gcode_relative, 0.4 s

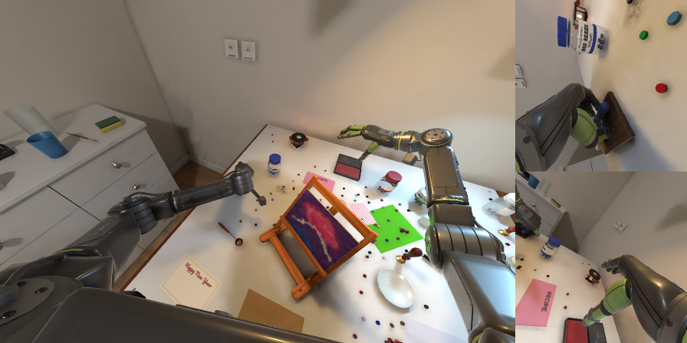R 660 -250 167, 28 41 -87, 48 73 50, 96, tips 15 -12 123, 21 106 124, 4 106 125, -13 107 122, -28 104 102. L 553 178 10, 21 56 -80, -93 36 0, 4, tips 18 -32 105, 18 -59 107, 7 -43 74, -10 -40 66, -21 -39 59. Base. Head 10 48. Camera 101 13 594, 66 12 -74, 17 -98 0

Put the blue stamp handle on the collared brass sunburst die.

T2 G91 G1 X0.0 Y0.0 Z0.0 A0.0 B0.0 C0.0 S0.0
T2 M100 (thumb) 0.0 -3.5 -1.2
T2 M100 (index) 0.5 3.9 -1.2
T2 M100 (middle) 0.0 -0.1 -3.6
T2 M100 (ring) 0.1 0.0 -3.8
T2 M100 (little) 1.0 0.4 -2.6
